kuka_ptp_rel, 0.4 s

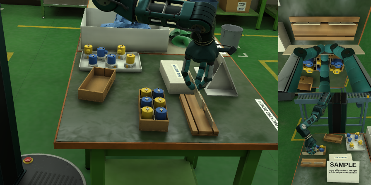R joints 13 55 37 40 -89 95, 650 -62 114, 0 0 -100, -30 -95 0, 0, tips 0 -8 152, 6 4 152, -9 5 153. Torso joints 702. Base. Camera 570 -986 586, -9 87 -49, 99 14 7

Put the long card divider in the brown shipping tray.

PTP_REL {A1 0.01, A2 0.46, A3 -1.26, A4 0.02, A5 0.59, A6 -0.50}
GRIP(0.0)
SET_torso({t1 11.0})
